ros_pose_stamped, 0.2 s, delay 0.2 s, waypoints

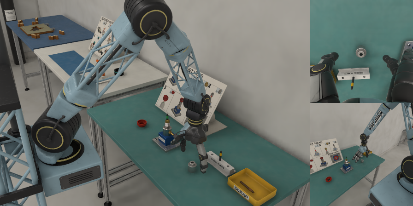R 585 -73 874, 0 0 -100, 0 100 0, 133, tips 0 -81 176, 30 121 160, 0 76 178, -30 124 157. Camera -50 -953 1734, 40 78 -48, 89 -46 0
pose: {position: {x: 0.5851, y: -0.0734, z: 0.8740}, orientation: {x: -0.001, y: -1.000, z: 0.000, w: 0.000}}
gripper: {position: 0.1333}
thumb: {thumb_x: 0.0000, thumb_y: -0.0806, thumb_z: 0.1763}
index: {index_x: 0.0303, index_y: 0.1210, index_z: 0.1603}
middle: {middle_x: 0.0000, middle_y: 0.0760, middle_z: 0.1781}
ring: {ring_x: -0.0303, ring_y: 0.1244, ring_z: 0.1572}

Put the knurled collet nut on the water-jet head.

pose: {position: {x: 0.5846, y: -0.0742, z: 0.8575}, orientation: {x: -0.001, y: -1.000, z: 0.000, w: -0.002}}
gripper: {position: 0.1069}
thumb: {thumb_x: 0.0000, thumb_y: -0.0691, thumb_z: 0.1758}
index: {index_x: 0.0303, index_y: 0.1248, index_z: 0.1566}
middle: {middle_x: 0.0000, middle_y: 0.0593, middle_z: 0.1779}
ring: {ring_x: -0.0303, ring_y: 0.1248, ring_z: 0.1566}
